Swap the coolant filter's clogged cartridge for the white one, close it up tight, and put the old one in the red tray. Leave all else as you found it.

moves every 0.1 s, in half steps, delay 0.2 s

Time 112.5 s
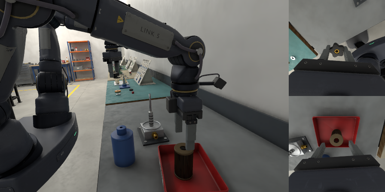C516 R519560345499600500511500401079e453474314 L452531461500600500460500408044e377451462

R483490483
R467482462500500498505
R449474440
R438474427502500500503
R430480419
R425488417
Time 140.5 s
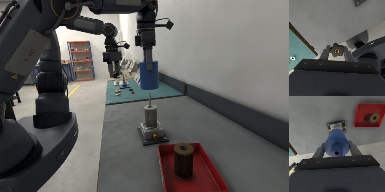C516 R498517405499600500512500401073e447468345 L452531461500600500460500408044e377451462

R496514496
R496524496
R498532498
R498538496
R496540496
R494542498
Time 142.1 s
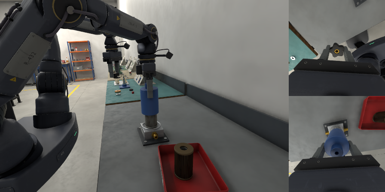C516 R497544405499600500512500401073e451470343 L452531461500600500460500408044e377451463

hold
hold
R500496500
R502498500
R500500500
R500502498
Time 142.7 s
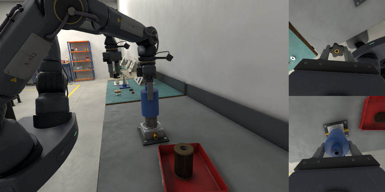C516 R497546405499600500512500401073e451471343 L452531461500600500460500408044e377451463

R498504498e508506495
R498506498
R498506498
R500506498
R500506498
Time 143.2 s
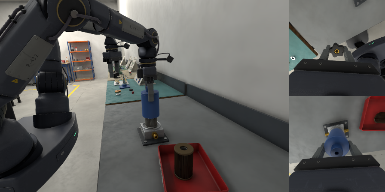C516 R498547405499600500512500401073e453472343 L452531461500600500460500408044e377451462

R500506498
R500506498
R498506496
hold
hold
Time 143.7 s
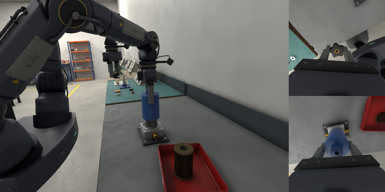C516 R498550405499600500512500401073e453473343 L452531461500600500460500408044e377451462

hold
R500502498
R500508496
R498514496
R498514496
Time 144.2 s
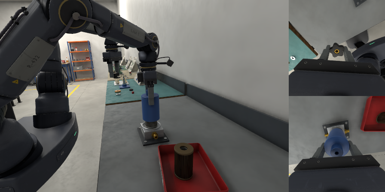C516 R498552405499600500512500401073e454473343 L452531461500600500460500408044e377451462

R500514496
R500512496
R500512496
R502512496
R502512496
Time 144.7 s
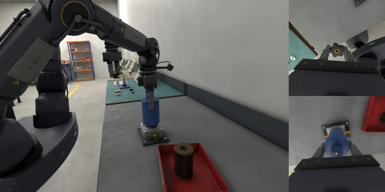C516 R498556405499600500512500401073e455474343 L452531461500600500460500408044e377451462

R502510496
R500506496
R500504496
R498504496
R498504496
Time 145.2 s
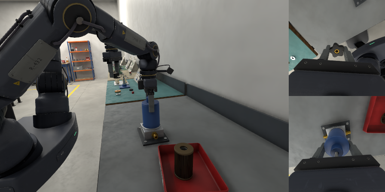C516 R498559405499600500512500401073e455475344 L452531461500600500460500408044e377451462

R498504496
R498504496
hold
hold
R500502496500500500528
hold
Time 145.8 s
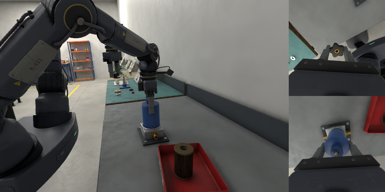C516 R498560405499600500512500401073e456475344 L452531461500600500460500408044e377451462

hold
hold
hold
R496498500
R496492500
R498480498
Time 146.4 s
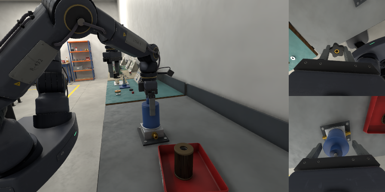C516 R498561405499600500512500401101e456476344 L452531461500600500460500408044e377451462

R498464498500500498505
R498452500
R498440500500500500509
R500432498
R495436492
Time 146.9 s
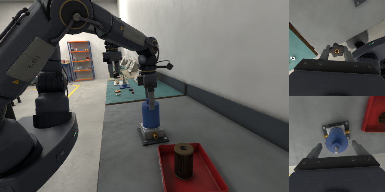C516 R498553405500600499512500401101e454473344 L452531461500600500460500408044e377451462

R491446487
R488448475
R485438465
R481434455
R476438450
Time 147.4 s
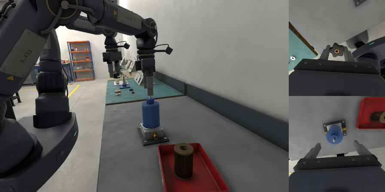C516 R496538401500600500512500401110e449468341 L452531461500600500460500408044e377451462

R475446442e470476450
R477452438
R477452432
R474450428
R472450426
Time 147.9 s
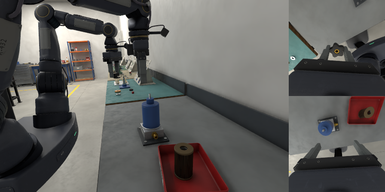C516 R491523387500600500512500401110e441461329 L452531461500600500460500408044e377451462

R472454420
R471462416
R471468410
R469472406
R468476402
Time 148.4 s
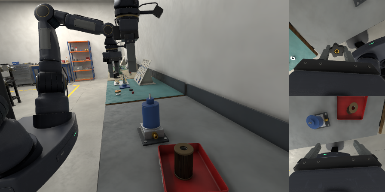C516 R484512367500600500512500401110e427455316 L452531461500600500460500408044e377451462

R473482410
R479492429
R484498455
R492498479
hold
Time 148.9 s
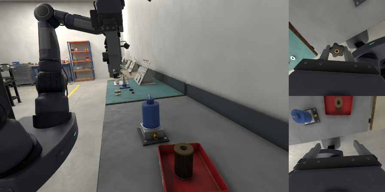C516 R478508345500600500512500401110e409452306 L452531461500600500460500408044e377451462

hold
hold
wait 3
R498500502
hold
hold
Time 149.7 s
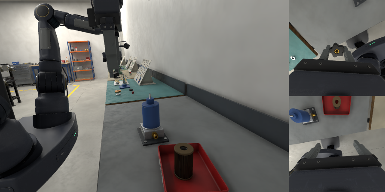C516 R478508344500600500512500401110e409452306 L452531461500600500460500408044e377451462

hold
R496498498 L507498487
L516496475
L529496460
L538496445
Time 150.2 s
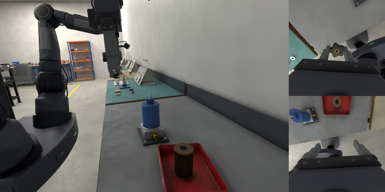C516 R477508345500600500512500401110e409452306 L453531460500600500461500408044e378451461

L551496434
L559498427
L560502423
L558504421
L556500423
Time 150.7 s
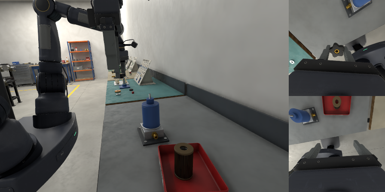C516 R477508344500600500512500401110e409452306 L465530446499600500460500408044e391447442

L556498425
L558500425
L560504423
L559504427
L559506429
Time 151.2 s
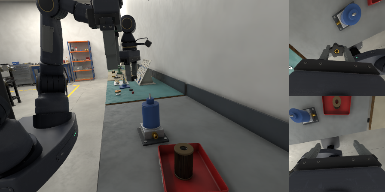C516 R477508344500600500512500401110e409452306 L480531425499600500460500408044e406450425

L550512442
L542522451
L531522463
L520520474
L509516487
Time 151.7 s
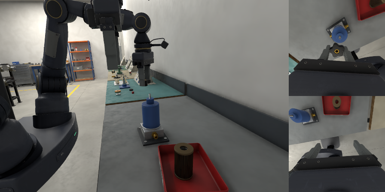C516 R477508344500600500512500401110e409452306 L496535407499600500460500408044e420459412

L502512498
L498510502
L498508502
L498504502
hold
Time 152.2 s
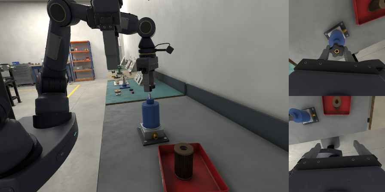C516 R477508344500600500512500401110e409452306 L498539405500600500461500408044e422460411

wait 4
L498498502
hold
hold
L498500502
L498502500
L498506500
L498508500
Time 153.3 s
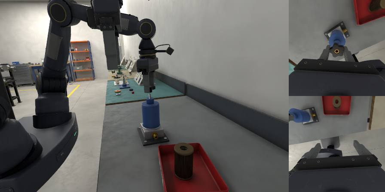C516 R477508344500600500512500401110e409452306 L498539405500600500460500408044e423460411

L496508502
L496508502
L496508500
L496508500
hold
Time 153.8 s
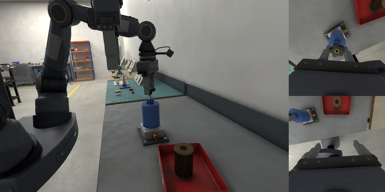C516 R477508344500600500512500401110e409452306 L498542405500600500460500408044e423460411

hold
hold
L496502502
L496504502
L496506502
L496506500
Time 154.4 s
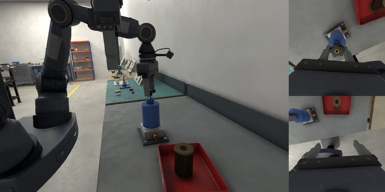C516 R477508344500600500512500401110e409452306 L498543405500600500460500408044e423461410

L496508502
L496506502
L496506502
L496504502
hold
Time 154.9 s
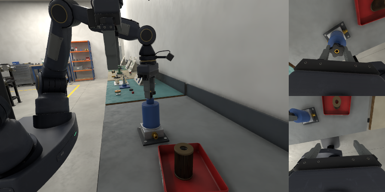C516 R477508344500600500512500401110e409452306 L498545405500600500460500408044e424461410

hold
L496504502500512500500
L494504502500526500500
L496504500500540500500
R498498502 L496504500500552500500
L496504500500570500500
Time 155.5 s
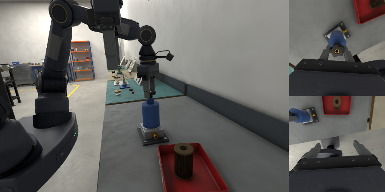C516 R477508344500600500512500401110e409452306 L498545405500600500453500412044e424461411

L496504500500584500500
L496504502500592500500
L496504502500602500500
L496504502500606500500
L496504500500606500500
